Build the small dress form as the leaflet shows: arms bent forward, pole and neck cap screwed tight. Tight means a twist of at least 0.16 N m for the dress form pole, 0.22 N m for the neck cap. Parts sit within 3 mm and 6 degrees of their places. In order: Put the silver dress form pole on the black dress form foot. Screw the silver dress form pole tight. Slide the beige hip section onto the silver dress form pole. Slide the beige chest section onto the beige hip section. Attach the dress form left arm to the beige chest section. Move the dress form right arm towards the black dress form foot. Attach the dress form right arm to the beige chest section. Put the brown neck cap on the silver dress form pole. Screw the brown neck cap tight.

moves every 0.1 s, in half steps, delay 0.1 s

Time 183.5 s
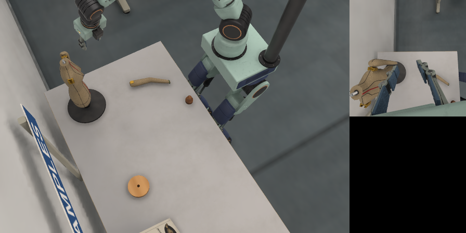C564 R421749450478594525570498571055e510658473

R554540513489468486500
R552542510491466486500
R549548507493466488500
R550556501496466488500
R547558501496466488500
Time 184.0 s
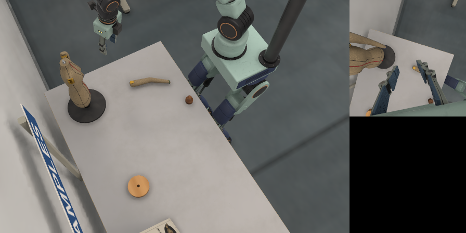C564 R435760453484598510545498589055e518655482

R544560500497464490500
R544562500498464491500
R544562500498466491500
R542564502498466491500
R541570503498464491500
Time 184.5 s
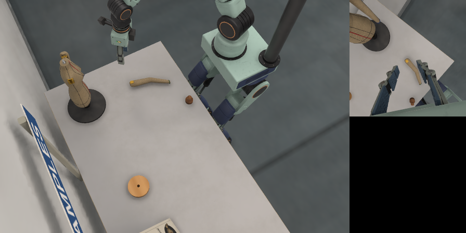C564 R447777453491599504513497599055e516658488

R540574501498464491500e468534534
R538578500498466491500
R534584501499468493500
R528588500498472494500
R520586499499482496500
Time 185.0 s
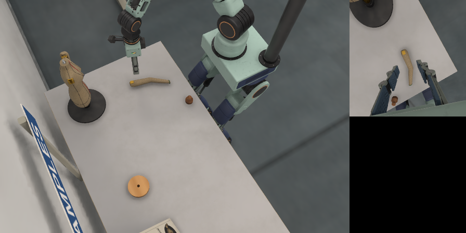C564 R458798454498600501480499598055e507667495

R511582501
R503564497
R499544496
R497522497
R500508500
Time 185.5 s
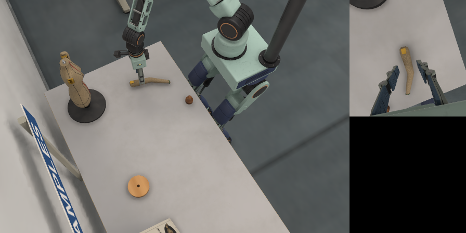C564 R461817453500600500472500596055e495678494

hold
hold
R499504498500500500491
R499510498
R497514500
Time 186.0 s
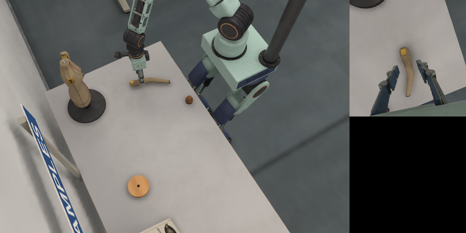C564 R461819453500600500472500596053e494678494

R498518501
R502522499
R502526499500498500500
R500524500
R500522500
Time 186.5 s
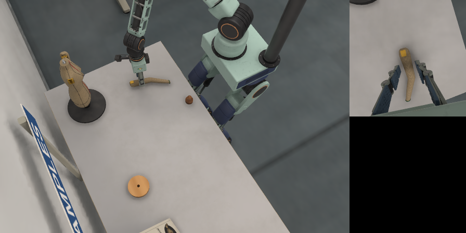C564 R460824453500600500472500596046e491682493

R500518500e491514502
R499512498
R498506501
hold
R500500500
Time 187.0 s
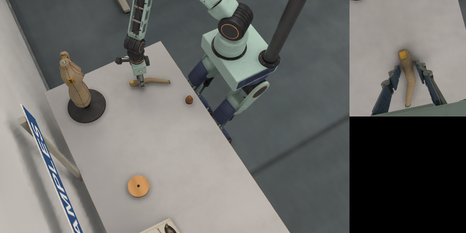C564 R460828453500600500472500596046e489685493

hold
R500500500500500500477
hold
hold
hold
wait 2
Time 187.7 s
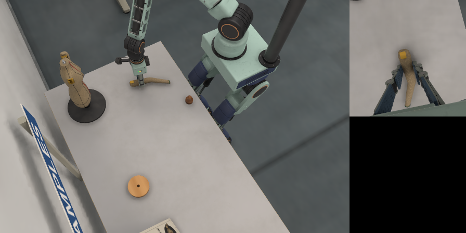C564 R460828453500600500472500596030e489685493

hold
R500500500500500500490
hold
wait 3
R499494498
R499488498
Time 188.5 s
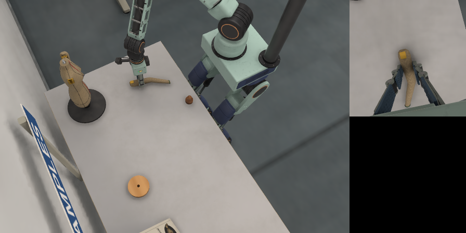C564 R460828453500600500472500596030e489685493

R502480499
R502478499500504500500
R500482500500518500500
R500490500500530500500
R500496500500534500500
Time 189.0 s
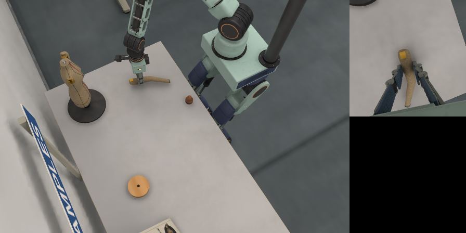C564 R460823453500600500480500598030e492681492

R500500500500536500500
R500500500500536500500
R499500498500536500500
R500500500500536500500
R498500501500536500500
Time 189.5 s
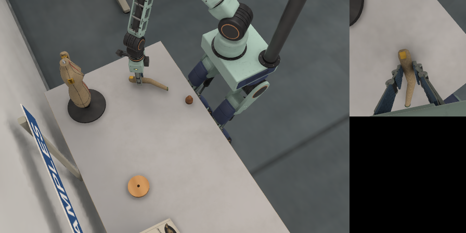C564 R460823453500600500511500599030e491679489

R498500501500536500500
R498500501500536500500
R500500500500536500500
R501500502500534500500
R502500499500534500500
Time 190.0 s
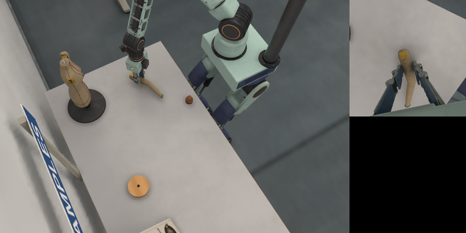C564 R460823453500600500543500590030e491678485

R500500500500536500500e499498493
R500498500500536500500
R500498500500536500500
R502500499500536500500
R502500499500536500500
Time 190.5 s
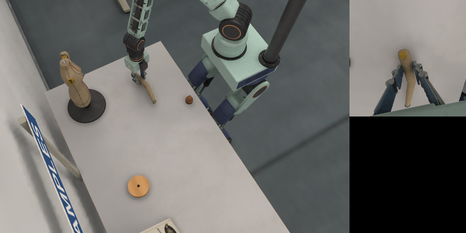C564 R460823453499600500571500570030e492676482

R500500500500534500500
R500500500500534500500
R500500500500536500500
R500500500500536500500
R498502501500536500500
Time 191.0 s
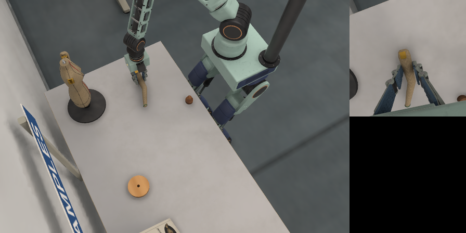C564 R460823453499600500590500543030e492675478

R498504501500534500500
R500508500500526500500
R502512499500518500500
R502514499
R500512500500502500500
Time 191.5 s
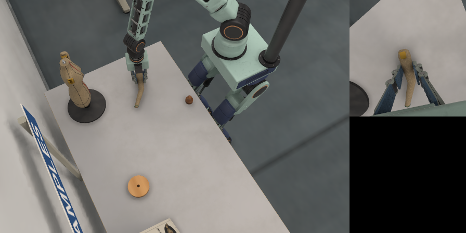C564 R460825453500600500599500517030e490675474

R498508501
hold
hold
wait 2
R502502499
R502504499
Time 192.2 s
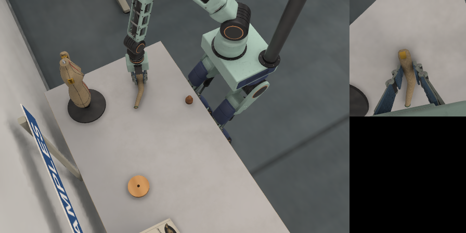C564 R460827453500600500599500516030e489676473

R500506500
hold
R500502500
R500502500
hold
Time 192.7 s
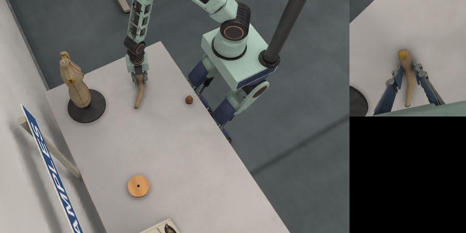C564 R460828453500600500599500516030e489677473

hold
hold
R500500500500500500520
hold
hold
hold
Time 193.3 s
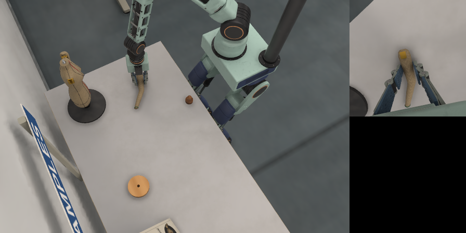C564 R460828453500600500599500516038e488677473

hold
hold
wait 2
R500498503494502499500
R499494506487502497500
R500492510482500497500
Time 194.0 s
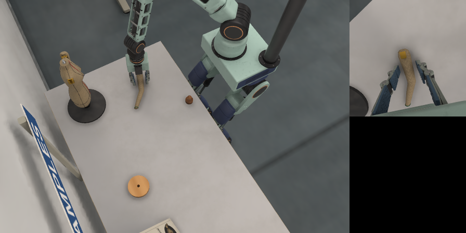C564 R460828453500600498599500515050e489677474

R499492508478500495500
R499492508472500494500
R498492510468500495500
R497494513468502495500
R497496513468502495500
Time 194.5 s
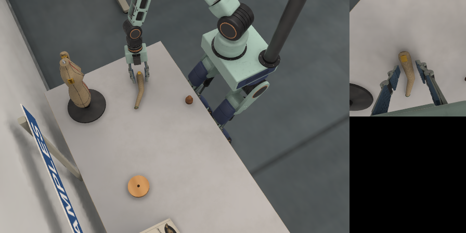C564 R460825456504597474599500515050e495684502

R499498511468500495500
R499500511466500496500
R497502513466500496500
R497502513468500495500
R499502511468500495500
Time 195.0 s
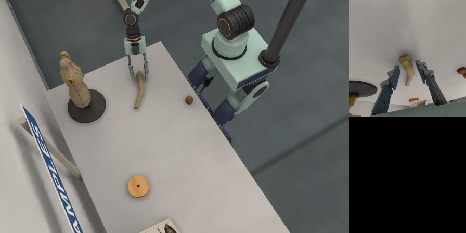C564 R459825459508584447599500515050e507704529

R500502513468500495500
R500502513468500495500
R499502511468502495500
R498502510471502495500
R499504511476500496500
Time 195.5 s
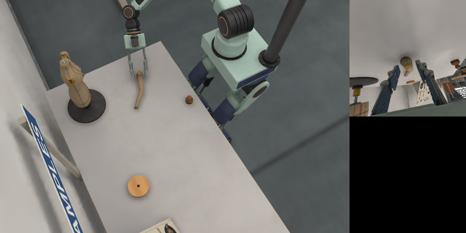C564 R459825462511565425599500515050e516726541

R499504508480500498500
R498502504486500499500
R501500502493500498500
hold
R500500500500500500500
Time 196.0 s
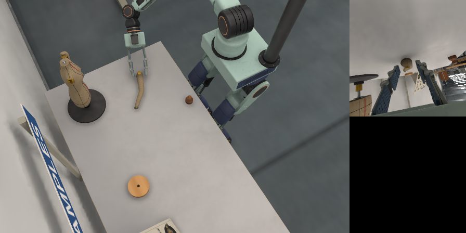C564 R459826464513554417599500515050e519738542

hold
R499500498500500500494
R499502498
R498504501
R498508501
R498510501
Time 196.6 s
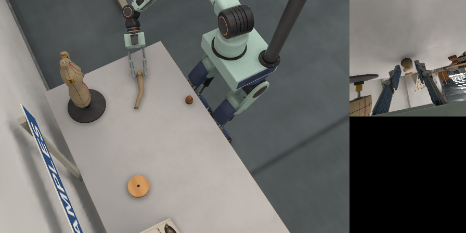C564 R458826464513554416599500515044e519738542

R501508502
R501506502
R501506502
hold
R500502500
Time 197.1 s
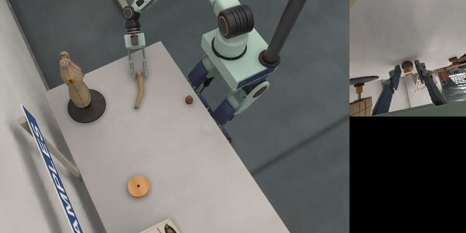C564 R458828464513554416599500515044e518740542

hold
hold
R500500500500500500478
hold
hold
hold
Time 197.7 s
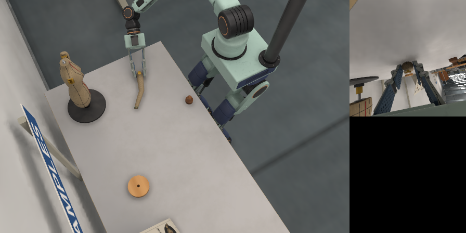C564 R458828464513554417599500515033e518740542

hold
hold
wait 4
R500496500
R500486500e503490500
R500470500e503474500
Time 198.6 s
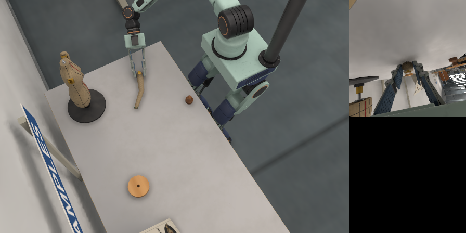C564 R458828464513554417599500515032e518740542

R500456500e500458500
R500448500e500450500
R500442500e501446502
R500450500e500454500
R500456500e499458498
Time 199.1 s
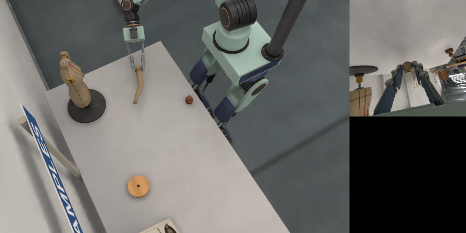C564 R458814464513554417599500515032e519728542

R500458500e499458498
R500456500e499456498
R500460500e499458498
R500470500e497468497
R500484500
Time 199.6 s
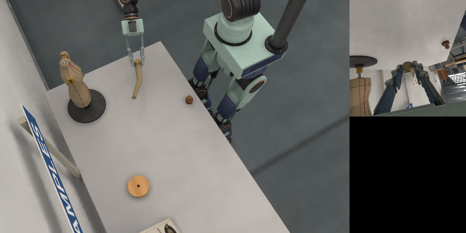C564 R458803464513554417599500515032e519716542

hold
R500500500
hold
hold
R499492496504504499500
R500484490509510498500
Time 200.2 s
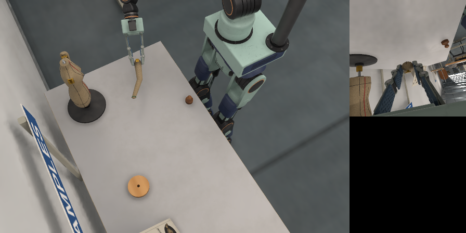C564 R458802464513554417599500515032e519714542

R500472484513516497500
R501462482515520496500
R501456479519522495500
R501454476521524494500
R503452475521526494500
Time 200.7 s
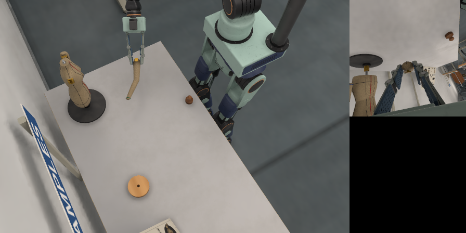C564 R458794460502564423600496499032e521697543

R503454475521528494500
R501454476521526494500
R501454476521526494500
R501456476521526494500
R501456473519526492500
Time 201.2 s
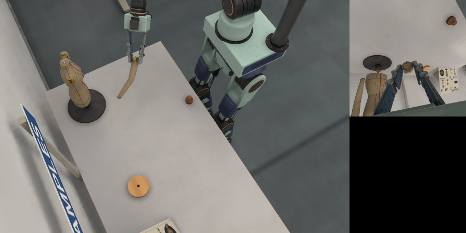C564 R459782453489579439596493473032e520667532

R500458472520526489500
R499460473520526489500
R499462473520528489500
R499464473517528489500
R495466471516528487500
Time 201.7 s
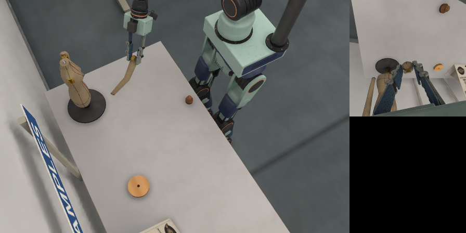C564 R459771446483590459585492448032e517639505

R493470469514530486500
R493472469513530484500
R495474471511530486500
R493476469510530484500
R494480467509530482500
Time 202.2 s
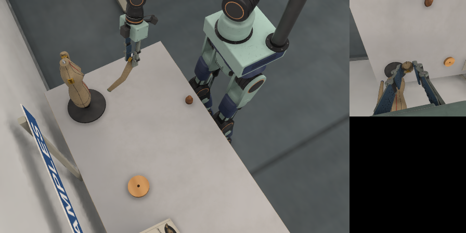C564 R457763438486596476566491425032e518628478

R492482468507530484500
R489484470507530484500
R488484469507530484500
R489484468506530482500
R491486466505530483500
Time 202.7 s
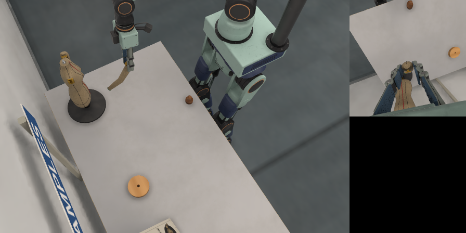C564 R455758430497599486540488409032e515628465

R491488466505530483500
R488490469505530483500
R486488470503532482500
R486488470503530482500
R486488467502530483500
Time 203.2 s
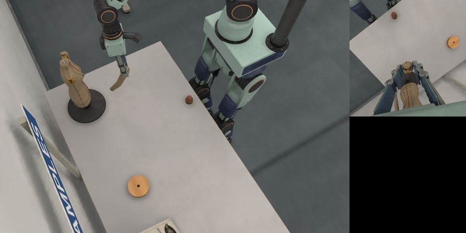C564 R452754421510599490511489401032e508632459

R486488467502530483500
R485488469503530485500
R483488470502532483500
R482490471500532484500
R477490472500532484500
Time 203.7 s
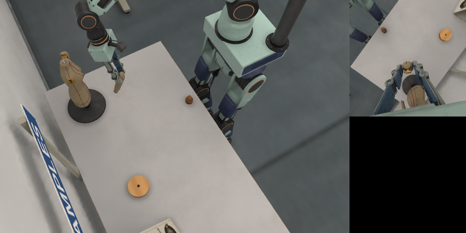C564 R448751412522597488480492402032e500638454

R475488469499532486500
R473488470499532486500
R470488473497532487500
R466490474496532488500
R463490473494534489500
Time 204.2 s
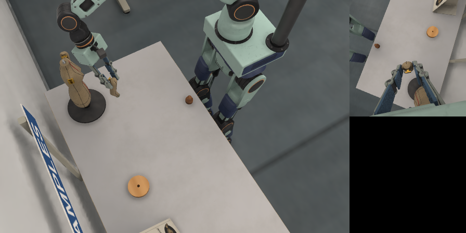C564 R441748405531593479451496413032e492646451

R460492476492534491500
R455494480492534491500
R452496482491534492500e474534513
R451496483491534492500e479530515
R449494485489534493500e479528512
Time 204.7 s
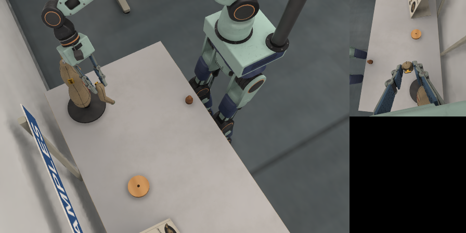C564 R429746398531588464426498433032e486654452

R446494487491534495500e482524509
R439500501491532495500
R434506517492530496500
R438512532492522499500
R449514539494512502500
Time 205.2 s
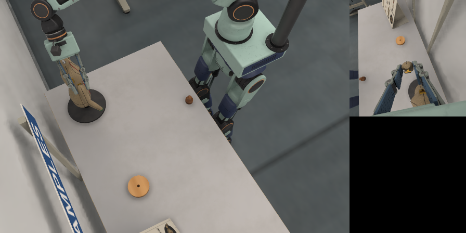C564 R414746398523583449409499458032e479663455

R461510537497506503500
R472506525497504503500
R484504513
R495502504
hold
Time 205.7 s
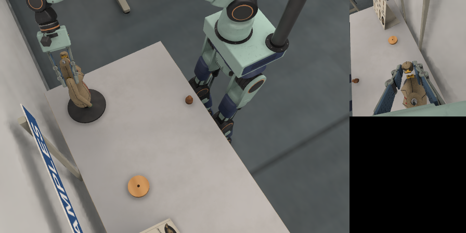C564 R404748406518581444407496464032e476670459

hold
hold
hold
R498502501
R498504504
R498506504502502499500
